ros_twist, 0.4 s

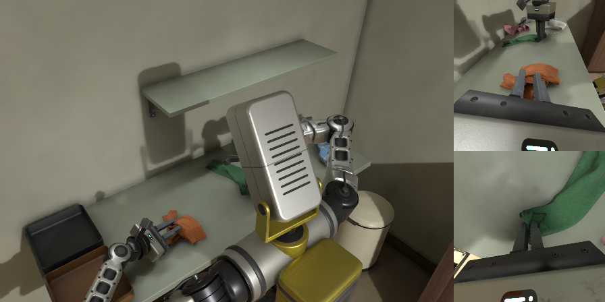R 380 -217 21, 9 -7 -99, 82 -56 11, 7. L 380 102 60, 20 -94 -28, -91 -8 -40, 17. Base. Camera -303 468 917, 61 -52 -60, -65 -76 0

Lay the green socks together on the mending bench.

right_twist: {linear: {x: -0.052, y: -0.003, z: 0.042}, angular: {x: 0.19, y: 0.28, z: 0.00}}
right_gripper: {position: 0.007}
left_twist: {linear: {x: 0.000, y: 0.000, z: 0.000}, angular: {x: 0.00, y: 0.00, z: 0.00}}
left_gripper: {position: 0.017}
cmd_vel: {linear: {x: 0.000, y: 0.000}, angular: {z: 0.000}}
